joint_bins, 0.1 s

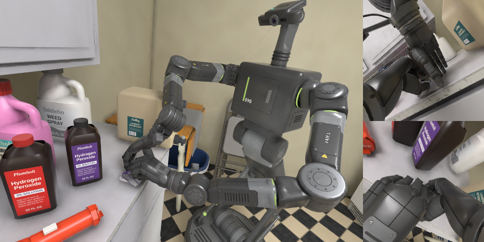R joints 95 5 -117 71 69 -76 114, 574 -36 927, -2 6 -100, 77 -63 -6, 70, tips 15 4 125, 21 89 125, 4 90 125, -12 90 122, -28 92 108. L joints 55 28 -81 73 -127 -18 -171, 604 -11 941, 53 -62 -58, -38 43 -82, 7, tips 15 -31 125, 16 -62 125, 6 -44 75, -10 -41 65, -21 -39 59. Torso joints 348. Camera 765 478 1349, -51 -77 -38, -85 51 11

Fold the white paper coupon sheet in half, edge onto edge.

128 128 128 128 128 128 128 183 128 128 128 128 128 128 128 128 128 128 128 128 128 128 128 125 136 132 139 125 135 130 34 128 131 128 127 124 128 128 128 128 128 128 128 128 128 128 128
